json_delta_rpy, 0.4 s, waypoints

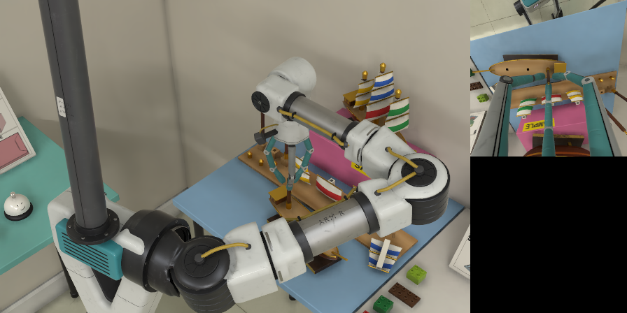R 503 -114 152, 0 2 -100, 83 55 1, 17, tips 0 -15 200, 13 8 200, -13 7 200. Base. Camera -501 -653 1230, 62 43 -66, 53 -84 -4

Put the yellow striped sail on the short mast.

{"arm": {"position": {"x": 60.1, "y": 16.5, "z": 33.1}, "rotation": {"roll": -0.6, "pitch": -0.5, "yaw": -18.6}, "grip": 0.19, "thumb": {"thumb_x": 0.0, "thumb_y": -7.7, "thumb_z": 0.0}, "index": {"index_x": 7.0, "index_y": 3.0, "index_z": 0.0}, "middle": {"middle_x": -7.1, "middle_y": 4.1, "middle_z": 0.0}}, "base": {"forward": -0.1, "left": -0.1, "turn_left": 0.0}}
